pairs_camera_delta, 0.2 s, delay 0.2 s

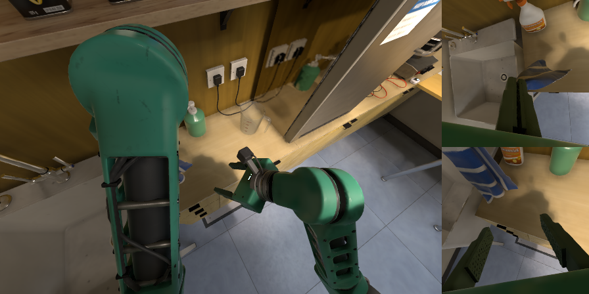R 14 89 426, -58 6 81, 50 -75 42, 75. L -195 -4 340, -50 23 83, 87 15 48, 2. Base. Camera 683, 0 -48 -88

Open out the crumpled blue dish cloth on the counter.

L: position x=+0 y=+0 z=+0 rotation rx=+0.0 ry=+0.0 rz=-0.1 grip=-1
